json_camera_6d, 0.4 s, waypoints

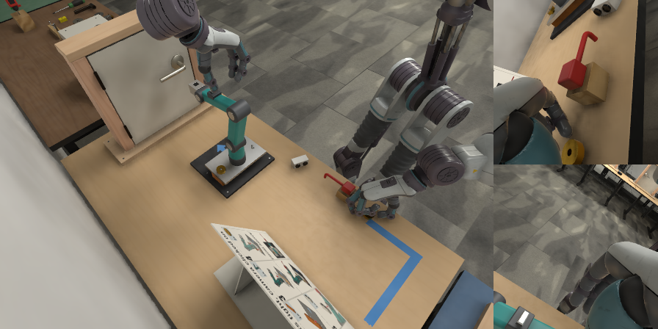R -59 -221 755, 6 60 80, 72 -58 38, 46, tips 21 25 153, 29 91 155, 6 91 155. L 373 160 896, -3 82 57, 99 9 -8, 28, tips 24 -24 133, 25 -92 135, 9 -55 92. Base. Camera 1577, -6 -60 -80
{"right": {"position": [-0.059, -0.221, 0.755], "rotation": [-0.693, -0.548, 0.469, 0.718, -0.581, 0.382], "gripper": 0.046, "thumb": [0.021, 0.025, 0.153], "index": [0.029, 0.091, 0.155], "middle": [0.006, 0.091, 0.155]}, "left": {"position": [0.373, 0.160, 0.896], "rotation": [0.121, -0.561, 0.819, 0.992, 0.092, -0.084], "gripper": 0.028, "thumb": [0.024, -0.024, 0.133], "index": [0.025, -0.092, 0.135], "middle": [0.009, -0.055, 0.092]}, "base": [0.000, 0.000, 0.000]}

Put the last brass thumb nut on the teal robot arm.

{"right": {"position": [-0.059, -0.221, 0.755], "rotation": [-0.693, -0.548, 0.469, 0.718, -0.581, 0.382], "gripper": 0.046, "thumb": [0.021, 0.025, 0.153], "index": [0.029, 0.091, 0.155], "middle": [0.006, 0.092, 0.155]}, "left": {"position": [0.373, 0.162, 0.897], "rotation": [0.121, -0.561, 0.819, 0.992, 0.092, -0.084], "gripper": 0.022, "thumb": [0.024, -0.029, 0.133], "index": [0.026, -0.087, 0.135], "middle": [0.009, -0.055, 0.092]}, "base": [0.000, 0.000, 0.000]}
